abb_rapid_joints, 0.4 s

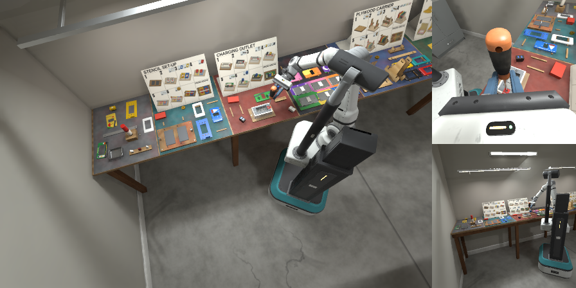R joints -53 16 120 58 77 -139, 145 417 149, -79 33 -52, 37 93 3, 25. Torso joints 372. Base. Camera -715 314 1226, 36 25 -90, 40 -91 -9
MoveAbsJ [-52.8,16.4,119.9,58.1,77.0,-138.6], vmax, fine, tool0;
g_MoveTo 25.3;
Set_torso [372.1];
Set_base [0.0,0.0,0.0];

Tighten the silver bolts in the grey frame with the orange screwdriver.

MoveAbsJ [-51.4,15.1,116.8,54.8,78.3,-133.4], vmax, fine, tool0;
g_MoveTo 0.0;
